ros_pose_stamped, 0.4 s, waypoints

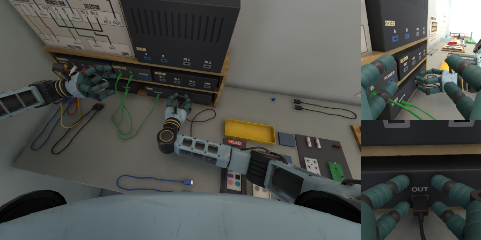R 517 -1 859, 96 -22 -19, -22 -98 0, 24, tips 19 -21 131, 19 20 130, -19 22 131, -19 -22 131. L 484 243 1005, 15 -98 9, -99 -15 1, 59, tips 19 38 131, 19 -38 131, -19 -38 131, -19 38 131. Base. Head 0 60. Camera 119 2 1375, 49 0 -87, 0 -100 0
right_pose: {position: {x: 0.5165, y: -0.0009, z: 0.8590}, orientation: {x: 0.766, y: -0.086, z: 0.634, w: 0.069}}
right_gripper: {position: 0.0244}
right_thumb: {thumb_x: 0.0186, thumb_y: -0.0208, thumb_z: 0.1309}
right_index: {index_x: 0.0186, index_y: 0.0198, index_z: 0.1305}
right_middle: {middle_x: -0.0186, middle_y: 0.0217, middle_z: 0.1309}
right_ring: {ring_x: -0.0186, ring_y: -0.0219, ring_z: 0.1310}
left_pose: {position: {x: 0.4843, y: 0.2427, z: 1.0054}, orientation: {x: 0.513, y: -0.437, z: 0.560, w: 0.483}}
left_gripper: {position: 0.0594}
left_thumb: {thumb_x: 0.0185, thumb_y: 0.0376, thumb_z: 0.1312}
left_index: {index_x: 0.0186, index_y: -0.0380, index_z: 0.1312}
left_middle: {middle_x: -0.0186, middle_y: -0.0376, middle_z: 0.1310}
left_ring: {ring_x: -0.0186, ring_y: 0.0376, ring_z: 0.1309}
base: {forward: 0.0000, left: 0.0000, turn_left: 0.000}
head: {pan: 0.001, tilt: 1.052}

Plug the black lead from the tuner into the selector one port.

right_pose: {position: {x: 0.5026, y: 0.0032, z: 0.8623}, orientation: {x: 0.766, y: -0.086, z: 0.633, w: 0.069}}
right_gripper: {position: 0.0277}
right_thumb: {thumb_x: 0.0186, thumb_y: -0.0214, thumb_z: 0.1310}
right_index: {index_x: 0.0186, index_y: 0.0214, index_z: 0.1307}
right_middle: {middle_x: -0.0186, middle_y: 0.0219, middle_z: 0.1308}
right_ring: {ring_x: -0.0186, ring_y: -0.0216, ring_z: 0.1312}
left_pose: {position: {x: 0.4842, y: 0.2428, z: 1.0054}, orientation: {x: 0.513, y: -0.437, z: 0.559, w: 0.483}}
left_gripper: {position: 0.0599}
left_thumb: {thumb_x: 0.0185, thumb_y: 0.0375, thumb_z: 0.1313}
left_index: {index_x: 0.0186, index_y: -0.0383, index_z: 0.1312}
left_middle: {middle_x: -0.0186, middle_y: -0.0377, middle_z: 0.1311}
left_ring: {ring_x: -0.0186, ring_y: 0.0372, ring_z: 0.1309}
